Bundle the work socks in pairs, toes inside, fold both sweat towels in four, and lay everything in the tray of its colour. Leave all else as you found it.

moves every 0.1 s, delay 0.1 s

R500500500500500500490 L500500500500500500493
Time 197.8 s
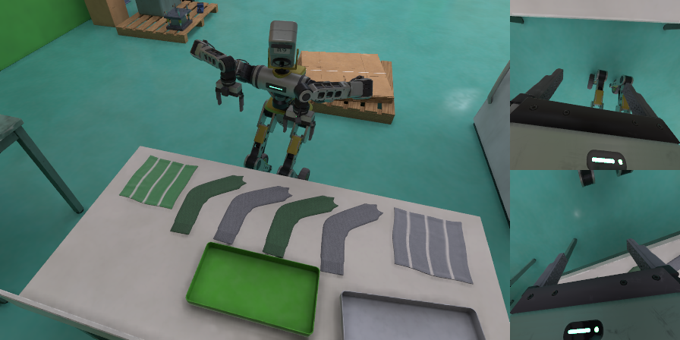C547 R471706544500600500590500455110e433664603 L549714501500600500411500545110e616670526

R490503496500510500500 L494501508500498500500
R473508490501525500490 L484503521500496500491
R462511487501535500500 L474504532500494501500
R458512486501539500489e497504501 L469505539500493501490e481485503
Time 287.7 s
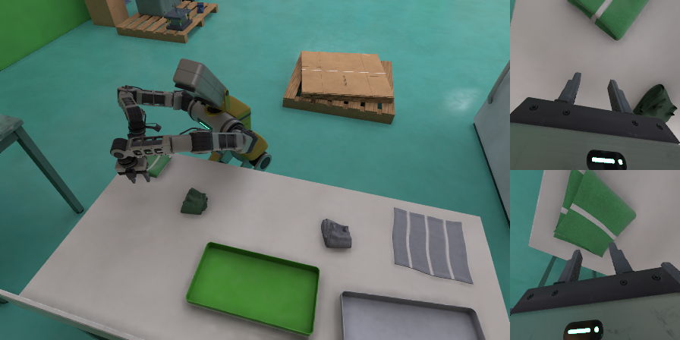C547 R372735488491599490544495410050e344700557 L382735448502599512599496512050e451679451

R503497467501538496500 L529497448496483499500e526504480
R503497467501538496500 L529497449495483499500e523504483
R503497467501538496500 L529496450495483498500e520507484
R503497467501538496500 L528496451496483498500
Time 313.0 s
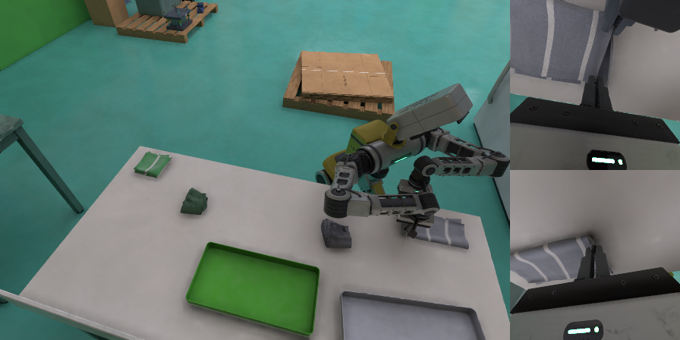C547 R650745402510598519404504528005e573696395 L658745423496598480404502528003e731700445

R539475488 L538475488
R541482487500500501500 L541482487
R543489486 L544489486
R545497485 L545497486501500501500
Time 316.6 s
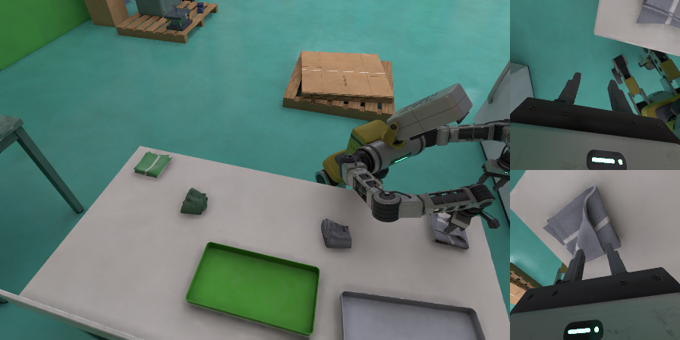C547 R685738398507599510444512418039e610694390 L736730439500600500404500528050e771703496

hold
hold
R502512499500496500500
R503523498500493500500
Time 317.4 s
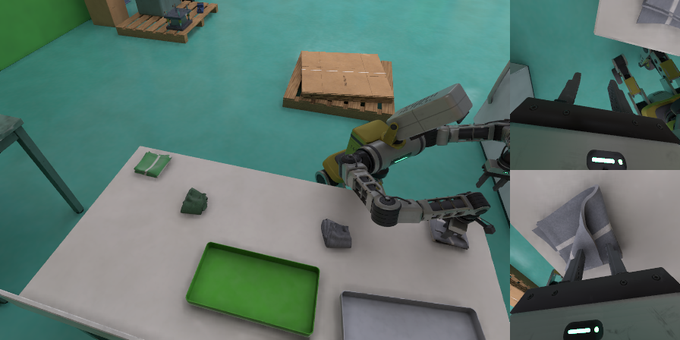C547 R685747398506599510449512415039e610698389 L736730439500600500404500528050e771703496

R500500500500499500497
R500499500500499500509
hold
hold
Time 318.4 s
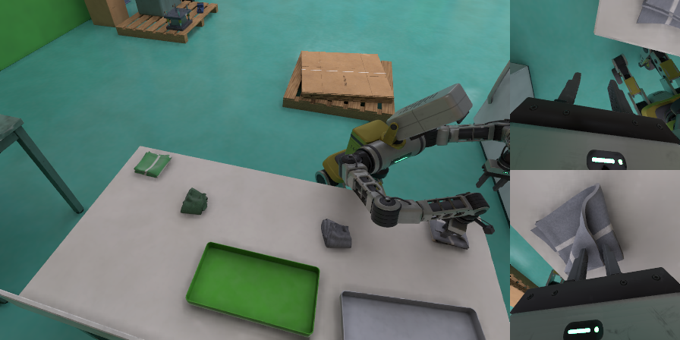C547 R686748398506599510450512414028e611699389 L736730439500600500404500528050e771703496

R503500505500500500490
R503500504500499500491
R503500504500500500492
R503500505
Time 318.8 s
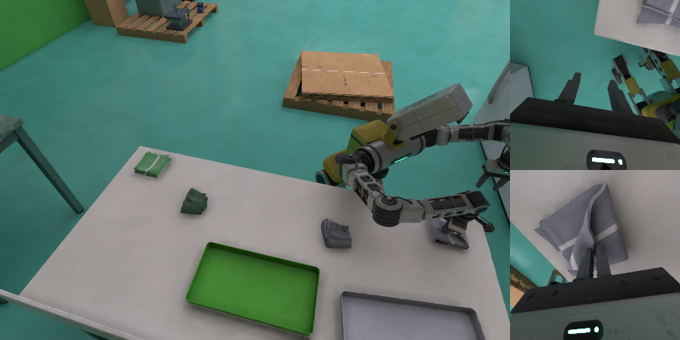C547 R687748400506599510450512414008e612699389 L736730439500600500404500528050e771703496

R502500505500500500495
R501499503
hold
hold
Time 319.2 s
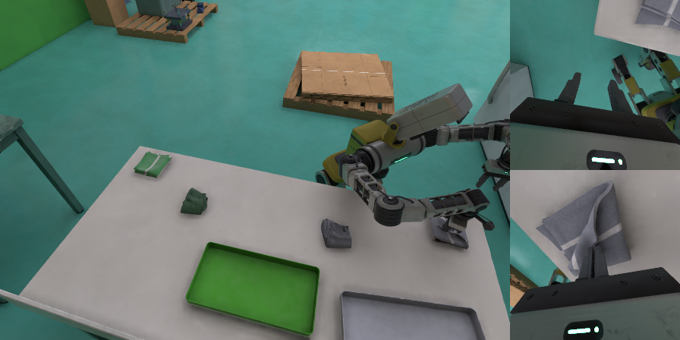C547 R688748402506599510450512414002e613698389 L736730439500600500404500528050e771703496

hold
R504495500499508501500
R507491501497515502500
R509490502496517503500e513483508
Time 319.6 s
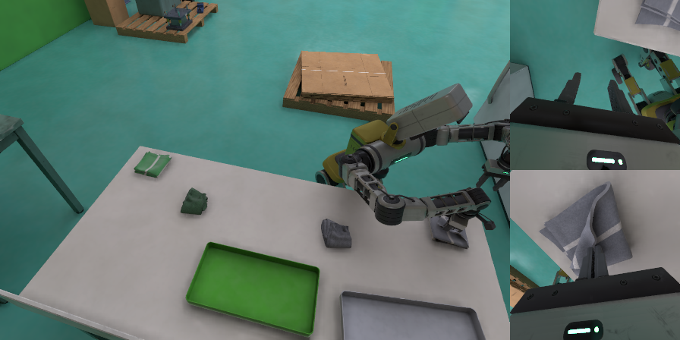C547 R689746402506599509443510419002e614698389 L736730439500600500404500528050e771703496

R510491502496518504500
R511492501496518504500
R512494501496518504500
R513496502496518505500
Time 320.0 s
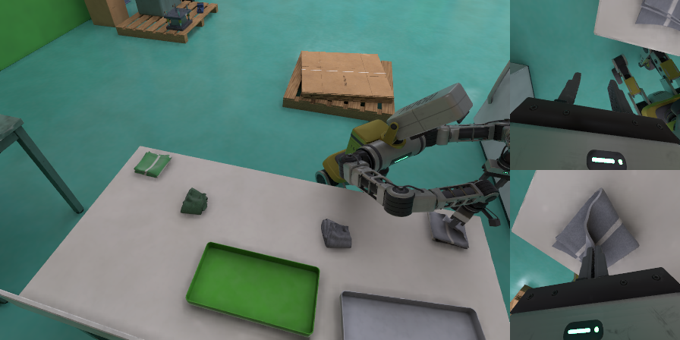C547 R693743403501600501423502436002e620691393 L736730439500600500404500528050e771702496

R514498502497518505500
R515501502497518505500
R514503502498518505500
R514505502498518505500
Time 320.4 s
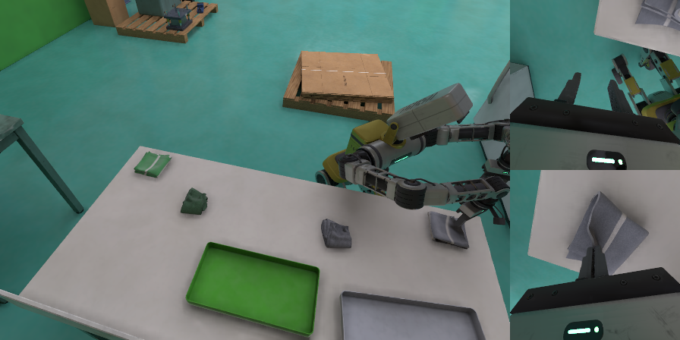C547 R700742404493600497409493460002e630689398 L736730439500600500404500528050e771702496

R513507502498518505500
R512509502498517505500
R510511502499517505500
R508512502500517505500
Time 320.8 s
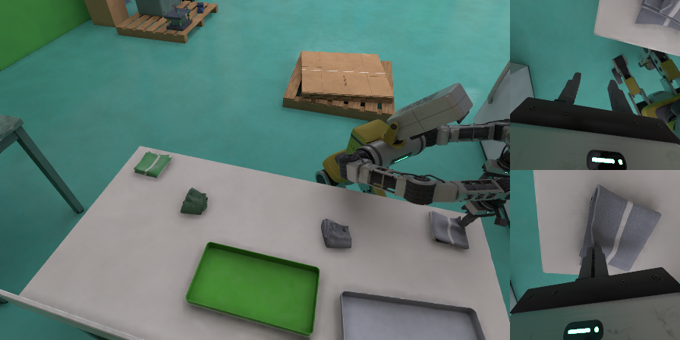C547 R705746405485599498402485486002e640690403 L736730439500600500404500528050e771702496

R507511501500516505500
R504506500499510503500
hold
R500500500
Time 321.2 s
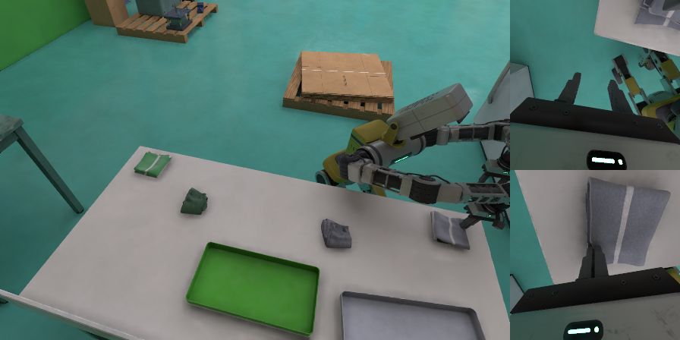C547 R707749405479598501402479504002e647693407 L736730439500600500404500528050e771702496

hold
R500500500501500500513
R500499500
R500499500500500500528
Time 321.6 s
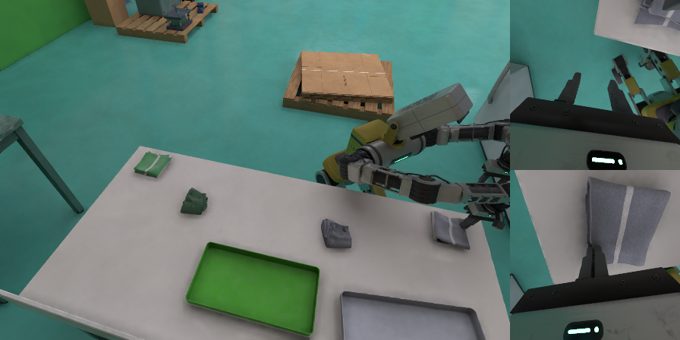C547 R707749405479598501402479504002e647693407 L736730439500600500404500528050e771702496

R500498500
R499496500500500500535
R495484501
R489472501499501499511
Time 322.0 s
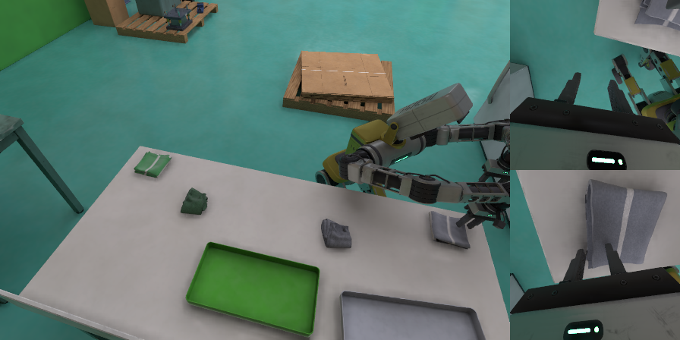C547 R707747405479598501402479504037e647693407 L736730439500600500404500528050e771702496

R478472501494504495500
R468479501488507492508
R459485500485509489500
R454490501485510488506
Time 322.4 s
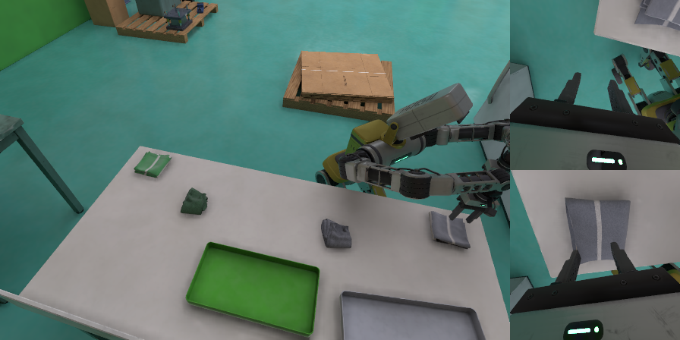C547 R696737406488599490401490513056e634683404 L736730439500600500404500528050e771702496

R455494502487510489500
R462496502489508491500
R476498501493505495500
hold
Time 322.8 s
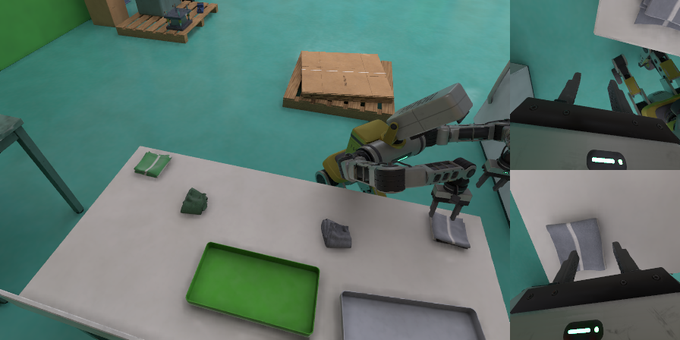C547 R678734406502596472404510526062e610674402 L736730439500600500404500528050e771703496

R499500500
hold
R500501500500500500500
R501511501500502500500e504500501
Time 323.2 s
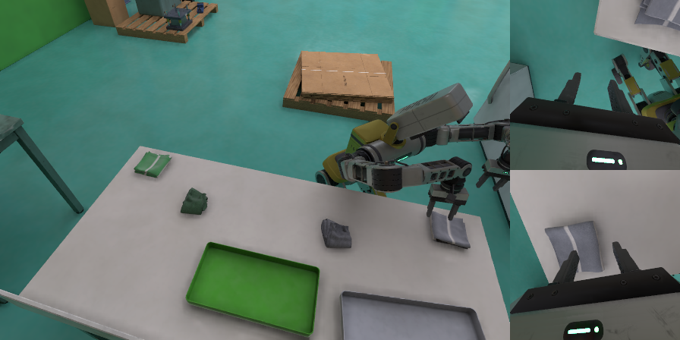C547 R677734406502596471404510527062e607673402 L736730439500600500404500528050e771702496

R502525503500504500500
R502533504500504500500
R502535503500504500500
R501530502
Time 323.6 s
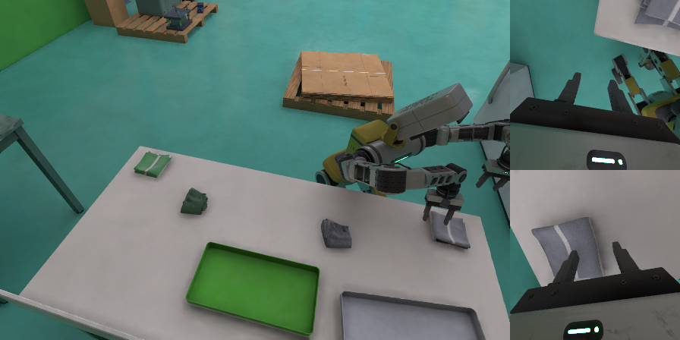C547 R678745407501596471406510532062e610674402 L736730439500600500404500528050e771703496

R500522501500501500484
R502512499
R506505498500500500469
R507504497
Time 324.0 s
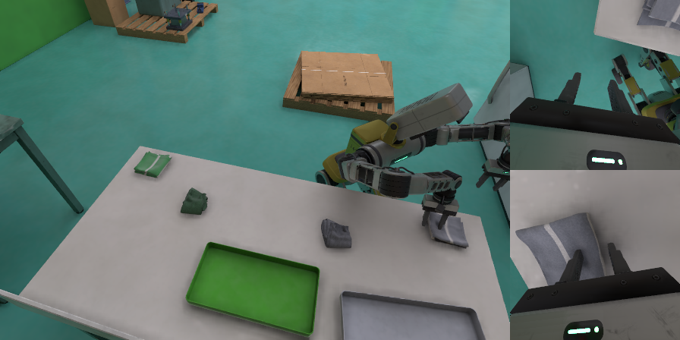C547 R679752407501596470406511534033e614677400 L736730439500600500404500528050e771703496

R507504496500500501490
R508504496500500501490
R508504496501500501490
R508504496501500501490
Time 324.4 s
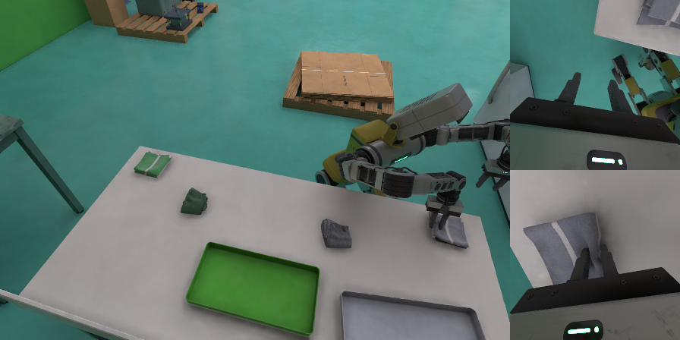C547 R683752406501595470407512534014e617678400 L736730439500600500404500528050e771703496

R508505496501500501493
R506504497500500501493
R502504499500499501495
R500504499501499500495
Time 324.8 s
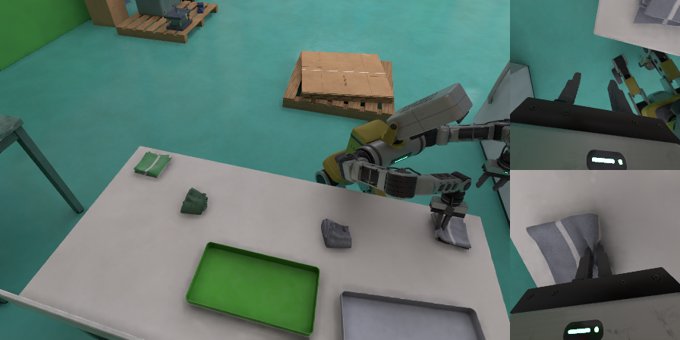C547 R685752405500595470406511534009e619679400 L736730439500600500404500528050e771703496

R500504499501500500495
hold
hold
R500489503
R500472506
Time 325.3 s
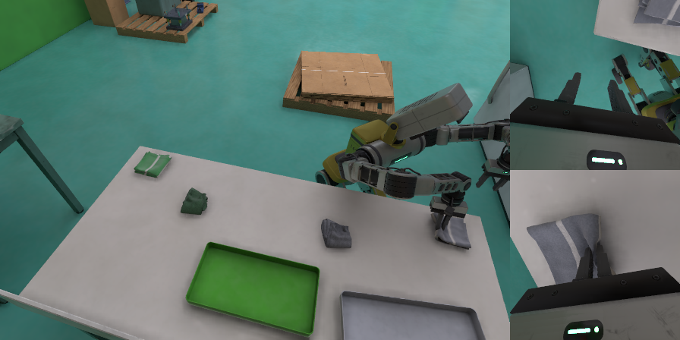C547 R685752405501596470406511534009e619679400 L736730439500600500404500528050e771703496

R500457507
R498448507
R492447500
R485452490
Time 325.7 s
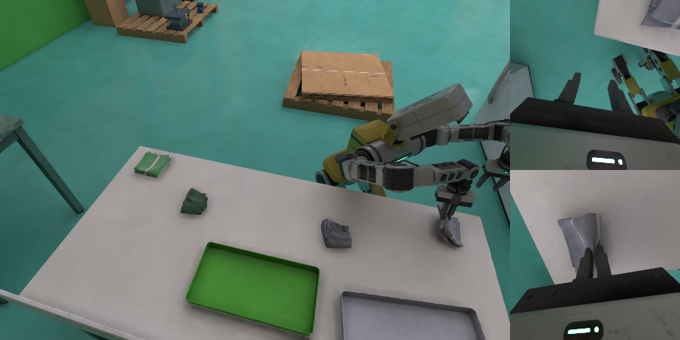C547 R685735407500596471406511534008e616673404 L736730439500600500404500528050e771703496

R476465476499498499500e468494501
R469479465498496498500e459502496
R466489459498496498500
R466495458498496498500
